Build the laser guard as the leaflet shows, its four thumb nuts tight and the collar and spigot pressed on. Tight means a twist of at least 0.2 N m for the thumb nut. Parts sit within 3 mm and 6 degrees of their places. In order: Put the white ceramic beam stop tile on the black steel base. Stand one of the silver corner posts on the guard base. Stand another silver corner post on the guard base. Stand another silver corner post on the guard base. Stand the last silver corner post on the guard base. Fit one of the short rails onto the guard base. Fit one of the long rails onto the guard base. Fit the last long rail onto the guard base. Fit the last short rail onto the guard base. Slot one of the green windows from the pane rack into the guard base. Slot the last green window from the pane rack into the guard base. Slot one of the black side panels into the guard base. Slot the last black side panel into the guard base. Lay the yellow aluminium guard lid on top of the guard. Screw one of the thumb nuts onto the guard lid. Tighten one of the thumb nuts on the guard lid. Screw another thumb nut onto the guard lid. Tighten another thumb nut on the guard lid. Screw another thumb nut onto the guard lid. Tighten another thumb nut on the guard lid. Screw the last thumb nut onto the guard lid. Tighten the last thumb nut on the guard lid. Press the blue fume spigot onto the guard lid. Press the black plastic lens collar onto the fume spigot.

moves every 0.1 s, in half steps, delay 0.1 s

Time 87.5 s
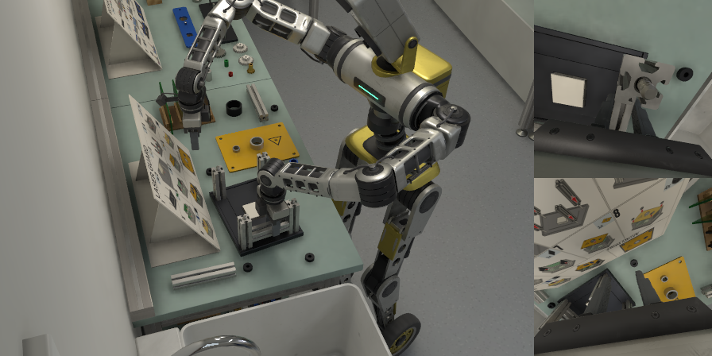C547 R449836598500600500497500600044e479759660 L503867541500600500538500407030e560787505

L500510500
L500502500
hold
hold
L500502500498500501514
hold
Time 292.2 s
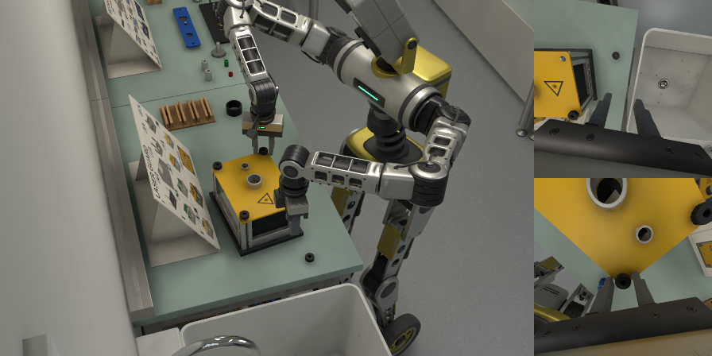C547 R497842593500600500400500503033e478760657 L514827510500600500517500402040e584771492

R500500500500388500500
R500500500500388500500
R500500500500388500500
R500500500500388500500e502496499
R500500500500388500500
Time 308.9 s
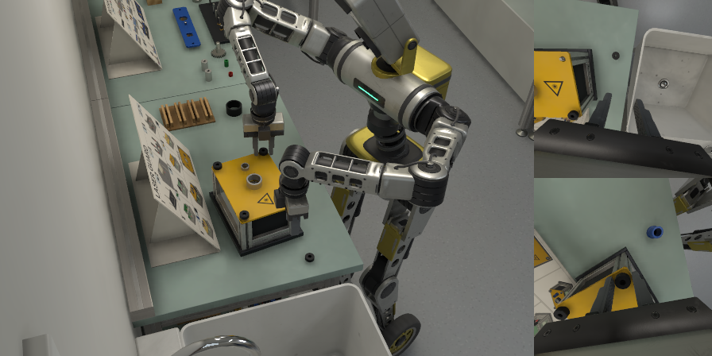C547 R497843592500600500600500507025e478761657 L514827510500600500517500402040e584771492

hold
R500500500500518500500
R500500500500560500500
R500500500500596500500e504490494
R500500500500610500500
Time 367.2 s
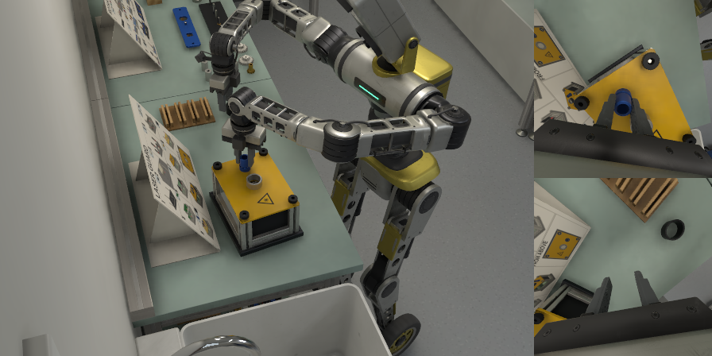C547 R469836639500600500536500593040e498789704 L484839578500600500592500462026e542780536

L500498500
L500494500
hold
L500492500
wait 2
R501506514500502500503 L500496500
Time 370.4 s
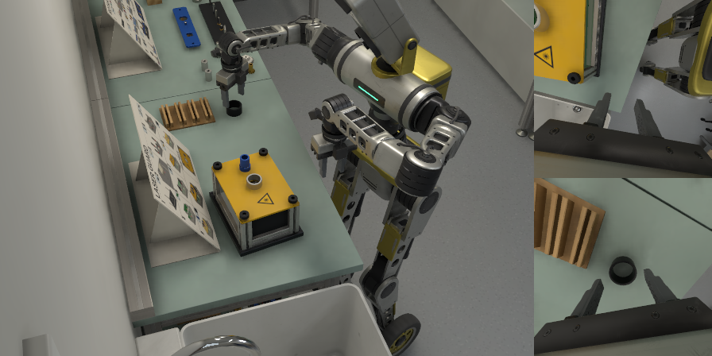C547 R473865679500600500559500581071e535821714 L542826556500600500594500535042e580766495

R500536500
R500542500
R500536500
R500524500
R500510500
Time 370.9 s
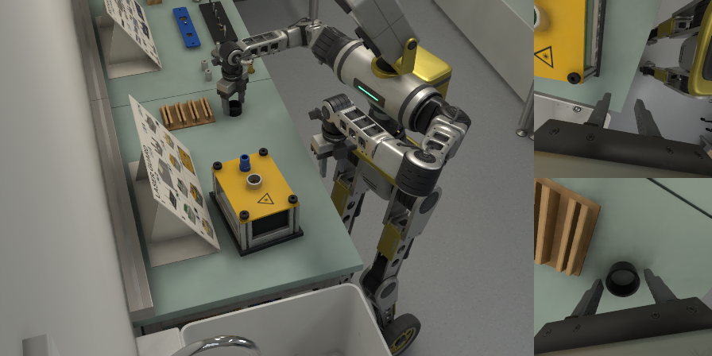C547 R473873679500600500559500581071e536822713 L542827556501600500594500535042e580766495

hold
R500500500
R500500500500500500460
R500500500500500500460
R500500500500500500460
R500500500500500500490
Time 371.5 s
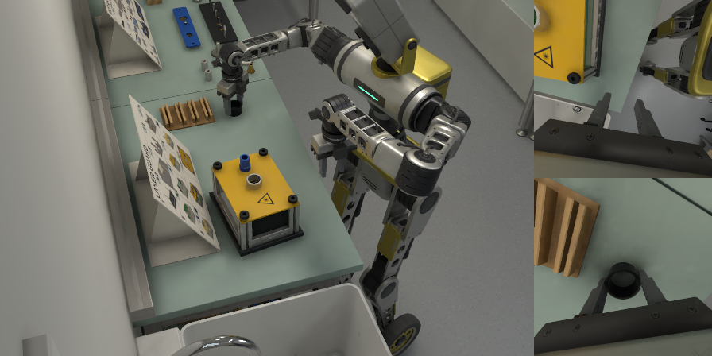C547 R473874679500600500559500581053e536823713 L542827556501600500594500535042e580766495

R500500500500500500490
R500500500500500500490
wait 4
R500488500
R500474500
R501454497
R501442491
R501446480
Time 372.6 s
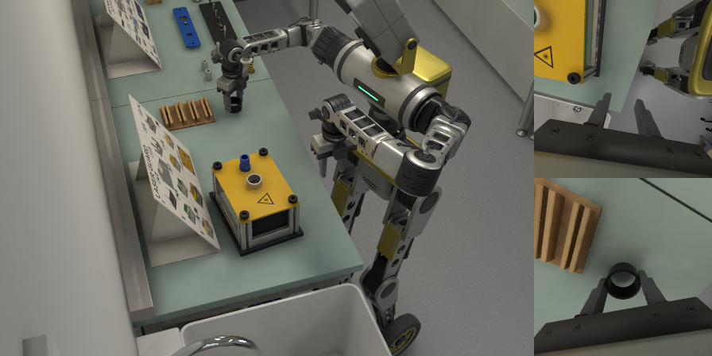C547 R473869679500600499559500581052e536822714 L542827556501600500594500535042e580766495

R504458466
R504470451
R505478442
R505484453500502500500
R504488468
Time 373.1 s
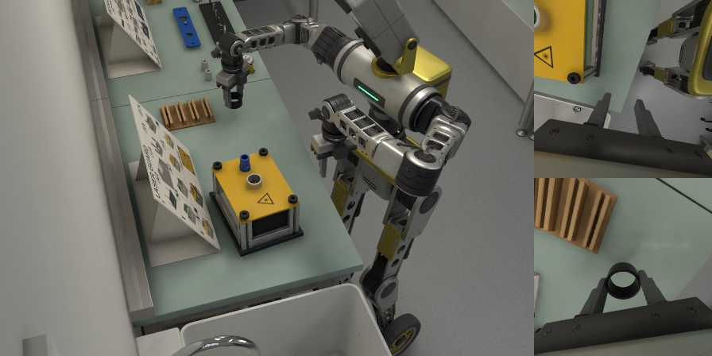C547 R474858669500600500559500581052e528820713 L542827556501600500594500535042e580766495

R502494484
hold
hold
hold
B500500505
B500500518
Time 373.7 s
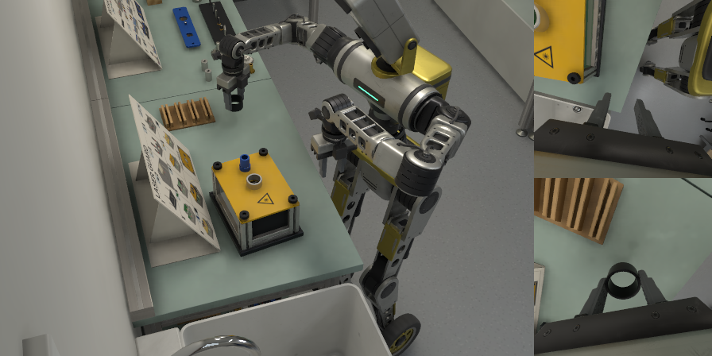C547 R474856665500600500560500580052e526819713 L542827556501600500594500535042e580766495

B500500536
R499500498 B500500551
L502500499 B500500561
R499498498 L502500499 B500500563
B500500558
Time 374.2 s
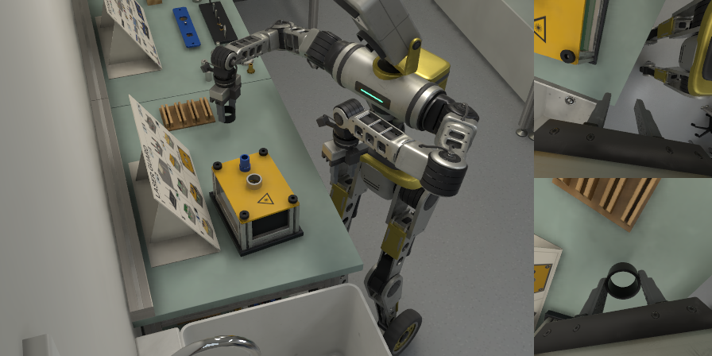C547 R468857648500600500548500588052e512819703 L550827550501600500588500548042e596766495

B500500546
B500500529
R501502502
L498500501
R501500502
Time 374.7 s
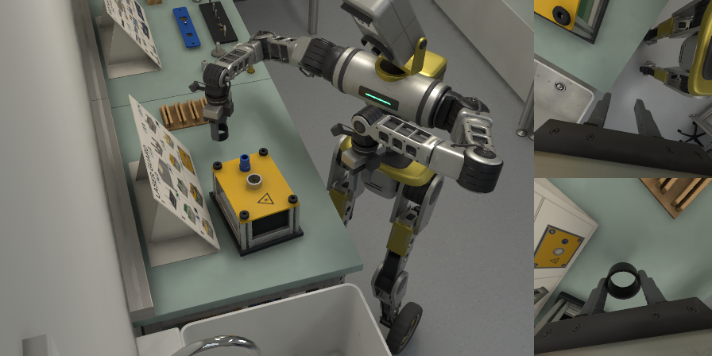C547 R464856630500600500535500594052e499819690 L559827545500600500580500560042e613766497

hold
L500500500
hold
hold
R500484500e494486502
R501462497e486474503
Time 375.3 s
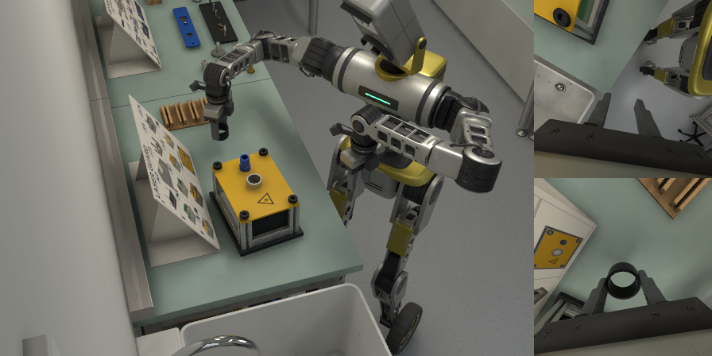C547 R464856630500600500535500594052e500819691 L559827545501600500580500559042e612766497

R502434495e476466499
R504412488e465458494
R512402471500502500500e451450481
R520408453e440442468
R527428429
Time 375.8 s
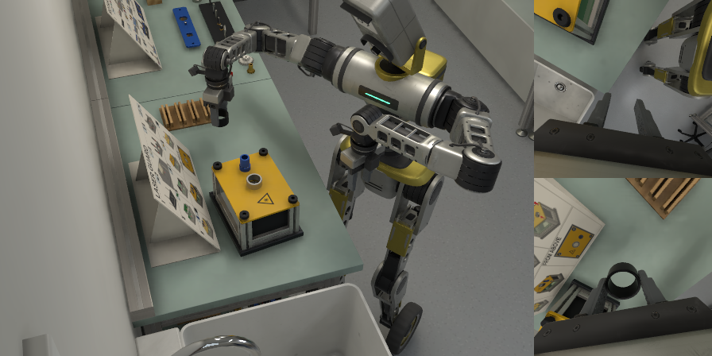C547 R465838627500600499536501593052e492809689 L559826545501600500580500559042e612766497

R533452411
R538472401
R541484397499502498500
R542490395
R541490393
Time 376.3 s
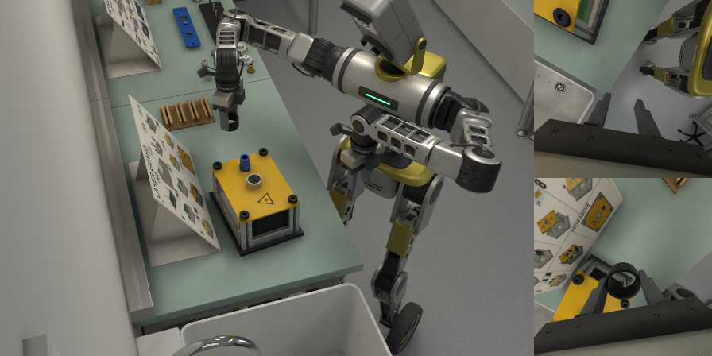C547 R474826604500600501536500593052e475787674 L559826545501600500580500559042e612766497

R541490393
R541490393497502499500
R540496396
R539502398
R531520416e508458406
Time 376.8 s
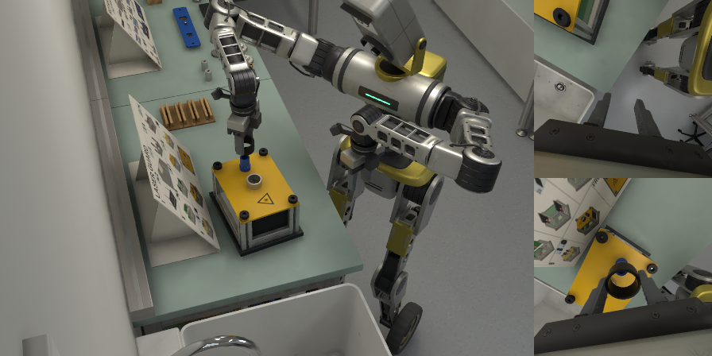C547 R485823576500600501538499593052e469764646 L559827545501600500580500559042e612766497

R522538437
R510544466
R502540488
R497524499
R498510501
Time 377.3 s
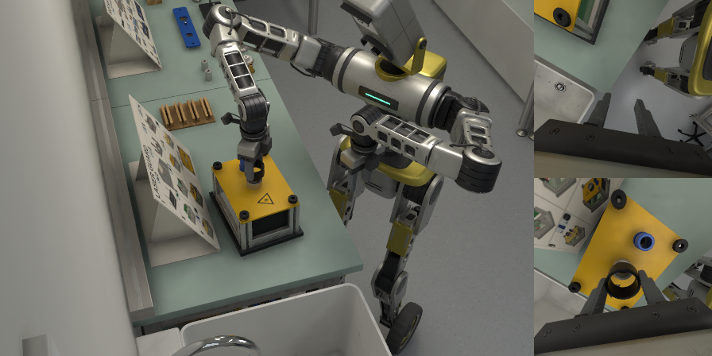C547 R491831563500600500538500593052e470759630 L559827545501600500580500559042e612766497

hold
hold
R498508501500502500500
R498518501
R500522500
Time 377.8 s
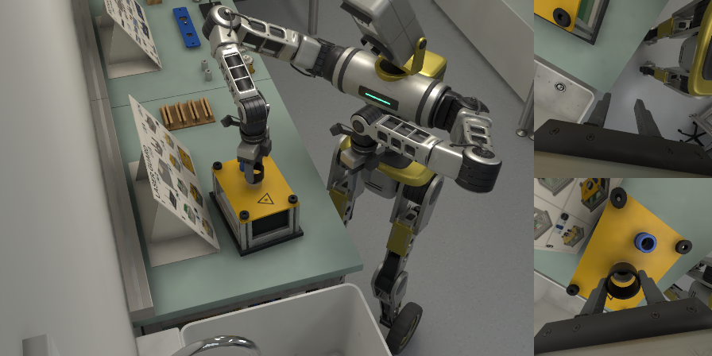C547 R490833563500600500538500592052e469760629 L559826545501600500580500559042e612766497

R500522500
R500522500
R500522500
R500522500e503498490
R500522500e504494490
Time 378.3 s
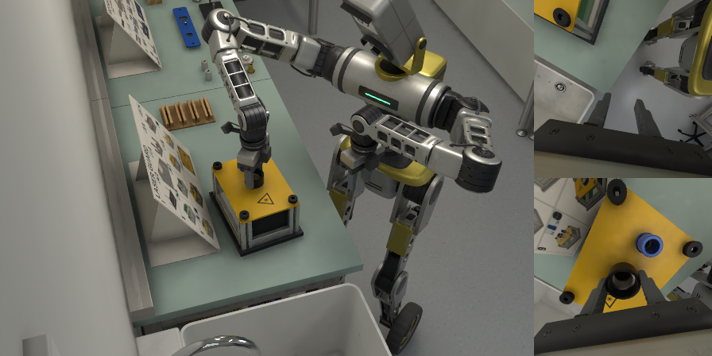C547 R490839563500600500539500592052e469761628 L559826545501600500580500559042e612766497

R500520500
R500524500
R500526500
R500522500
R500514500
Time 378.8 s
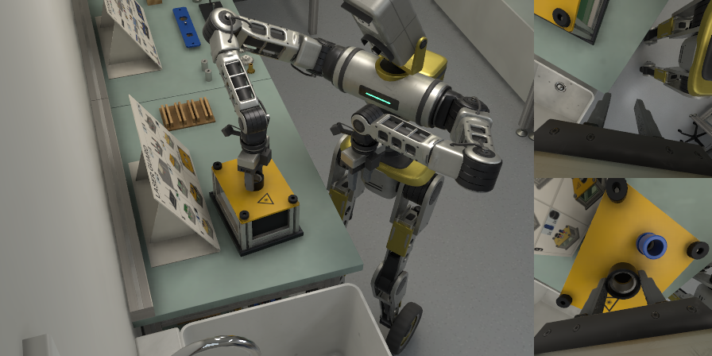C547 R490841563500600500538500592052e469760627 L559826546500600500580500559042e612766497

R500504500
R500498500
R500492500
hold
hold
hold
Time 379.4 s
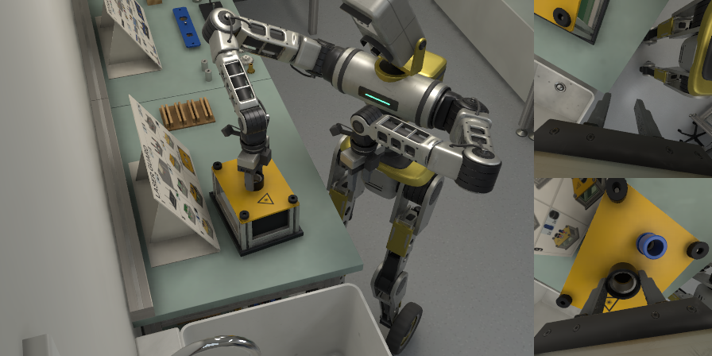C547 R490841563500600500538500592052e470760627 L559826545501600500580500559042e612766497

R500494500
R500498500500500500517
hold
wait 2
R500500500
R500486500
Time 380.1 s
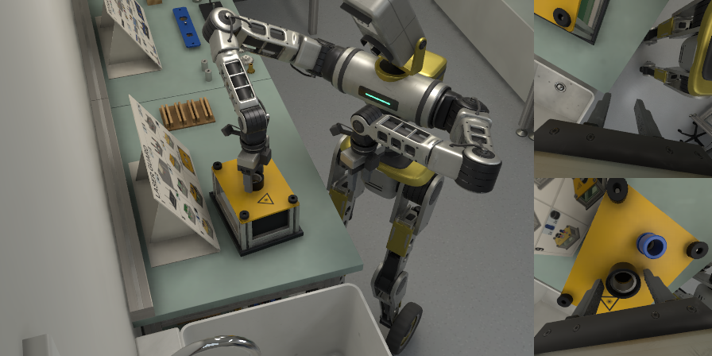C547 R490841563500600500538500592069e470760627 L559826545501600500580500560042e612766497

R501468502500500500504
R501442504
R506420509500500500506e509476527
R515412526e510478541
R525414546500500500507e511480554
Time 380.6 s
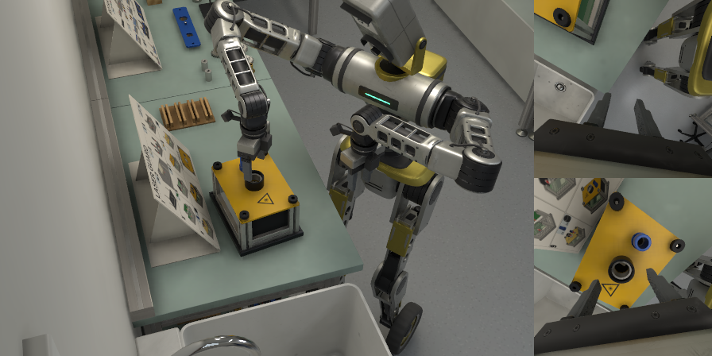C547 R491827564500600499539501592080e471756631 L559826545501600500580500560042e612766497

R533422560e512484562
R536428568502500499506e514488561
R539432571e514494561
R538434569502500499504e514498557
R533448562e512500547
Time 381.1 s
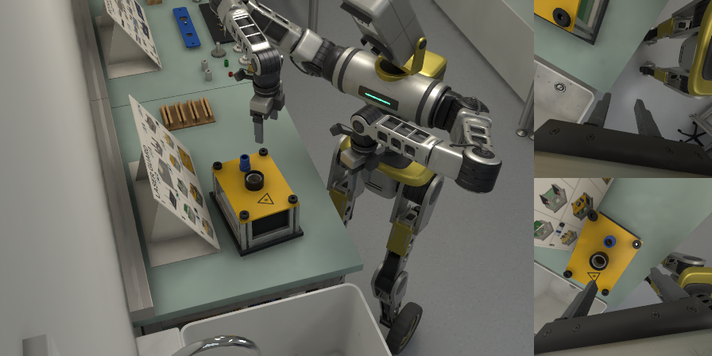C547 R500806581500600499539501592097e475752647 L559827545501600500580500559042e612766497

R529470551502500499503e507506538
R520510535
R510540520
R503548507
R501538502
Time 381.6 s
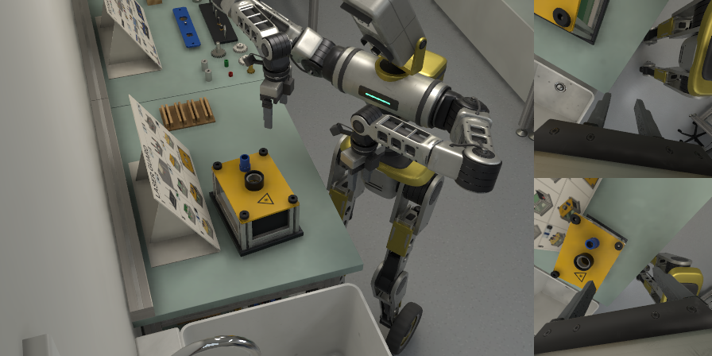C547 R506806591500600500539500592100e476755656 L559827545501600500580500560042e612766497

R500522500
hold
R500500500
hold
hold
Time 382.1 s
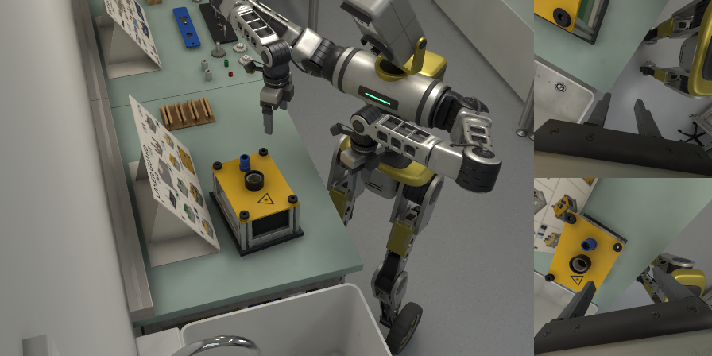C547 R506810591500600500539500592100e475756656 L559826545501600500580500559042e612766497

hold
hold
hold
hold
hold
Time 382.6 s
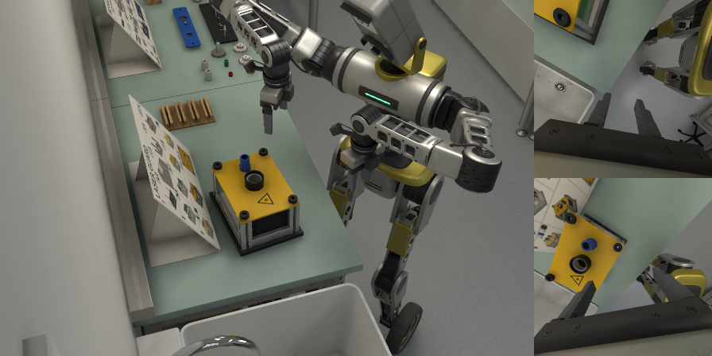C547 R506810591500600500539500592100e475756656 L559826545501600500580500559042e612766497

done
